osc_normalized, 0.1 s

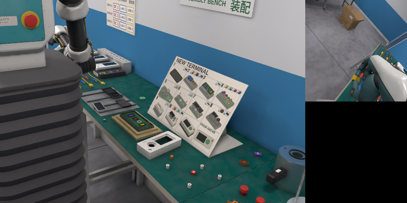R 534 -289 123, -1 0 -100, 95 31 -1, 3, tips 17 33 106, 18 58 108, 7 45 62, -10 43 56, -22 41 51. Base. Camera -964 152 625, 75 -53 -41, -56 -83 5

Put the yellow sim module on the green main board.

[0.007, 0.002, -0.031, -0.002, -0.010, 0.009, 1.00, 0.000, 0.000, 0.000, 0.000, 0.000, 0.000, 0.000, 0.000, 0.000, 0.000, 0.000, 0.000, 0.000, 0.000, 0.000, 0.000, 0.000, 0.000]
